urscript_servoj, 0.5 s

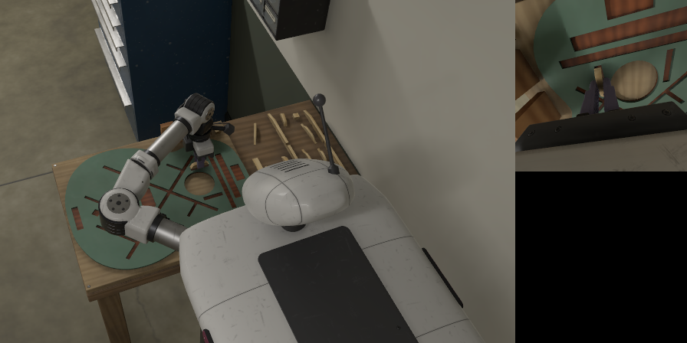R joints -54 96 84 110 82 94 34, 706 -12 28, 0 0 -100, -100 1 0, 10. Torso joints 580. Base. Camera -342 364 1404, 54 -30 -78, -40 -91 7
servoj([-0.9363, 1.6795, 1.4620, 1.9140, 1.4302, 1.6423, 0.5884])
rq_move(233)
set_torso([0.580])
set_base([0.000, 0.000, 0.0000])

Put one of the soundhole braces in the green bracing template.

servoj([-0.9407, 1.6767, 1.4633, 1.9215, 1.4371, 1.6340, 0.5868])
rq_move(255)
